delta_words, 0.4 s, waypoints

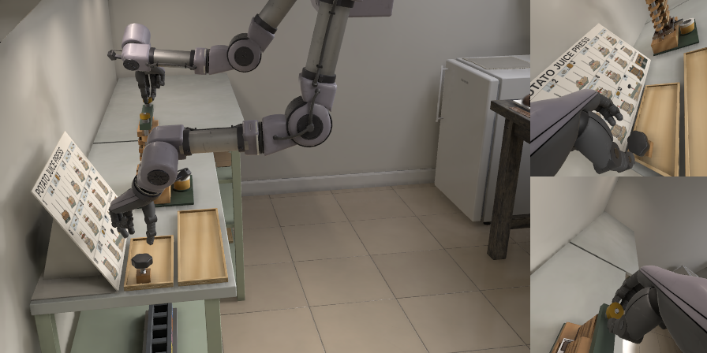R -374 471 1836, -1 100 -1, 12 1 99, 21, tips 14 28 124, 22 65 125, 5 62 124, -12 43 56, -28 40 51. L -297 631 1222, 0 100 0, 80 0 -60, 54, tips 15 -12 124, 24 -81 125, 5 -81 125, -11 -40 66, -27 -38 59. Base. Camera 757, -1 37 93, 100 2 0

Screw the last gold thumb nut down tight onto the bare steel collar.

R left 1 up 1 cw 16 tipright 1 open 3t500499500i500502500m500502500r500500500l500500500 L left 1 tipaway 0 close 1t500500500i500500500m500501500r500499499l500500499 B500500500
